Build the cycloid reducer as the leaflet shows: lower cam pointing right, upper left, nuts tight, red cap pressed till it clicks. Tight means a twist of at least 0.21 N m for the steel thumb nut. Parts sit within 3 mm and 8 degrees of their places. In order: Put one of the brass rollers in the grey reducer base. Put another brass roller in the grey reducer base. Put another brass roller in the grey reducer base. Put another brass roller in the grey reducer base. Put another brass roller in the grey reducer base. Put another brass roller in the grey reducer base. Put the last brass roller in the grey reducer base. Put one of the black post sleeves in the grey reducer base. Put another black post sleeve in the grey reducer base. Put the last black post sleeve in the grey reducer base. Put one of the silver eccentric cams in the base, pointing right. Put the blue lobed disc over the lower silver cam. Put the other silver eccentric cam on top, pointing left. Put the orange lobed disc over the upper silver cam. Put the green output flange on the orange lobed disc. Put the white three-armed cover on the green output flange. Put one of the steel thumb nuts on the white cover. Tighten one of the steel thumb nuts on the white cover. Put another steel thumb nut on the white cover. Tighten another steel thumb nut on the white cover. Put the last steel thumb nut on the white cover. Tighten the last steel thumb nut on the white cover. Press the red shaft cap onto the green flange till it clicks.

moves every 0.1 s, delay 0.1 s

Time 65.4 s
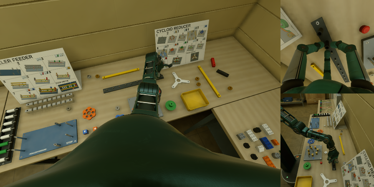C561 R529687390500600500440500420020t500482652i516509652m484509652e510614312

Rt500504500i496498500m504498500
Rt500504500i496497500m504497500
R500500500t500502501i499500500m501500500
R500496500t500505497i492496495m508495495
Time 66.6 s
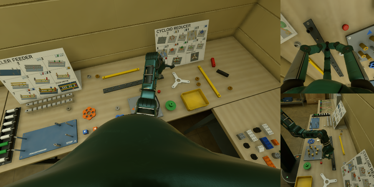C561 R529674376500600501437501423008t500488651i510506651m488507652e508628298

R499494441499507500500
R499496441499507500500
R499497441499507501500
R499499443498507501500
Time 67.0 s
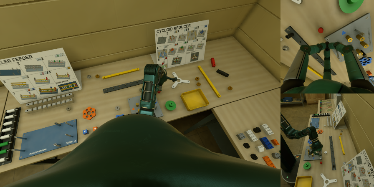C561 R528671352500600502429501429008t500488651i510506651m488507652e506639278

R500500446498506500500
R500500457499504500500
R500501471499503500500
R500501484
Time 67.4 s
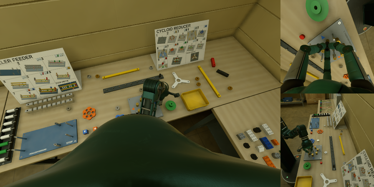C561 R528670330500600501424501435008t500488651i510506651m488507652e503645261

R500501492
hold
hold
R500500500
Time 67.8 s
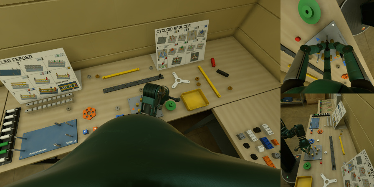C561 R528670325500600500423500437008t500488651i510506651m488507652e503645257

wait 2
R500504500
R501508500
R501510500i482491489m520488487
R500508500
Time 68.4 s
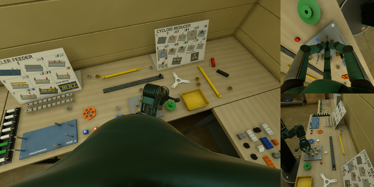C561 R528672325500600500423500437008t500488651i510506651m488507652e503645257

hold
R500501500i482491489
Ri482491489
R500500500i482491489
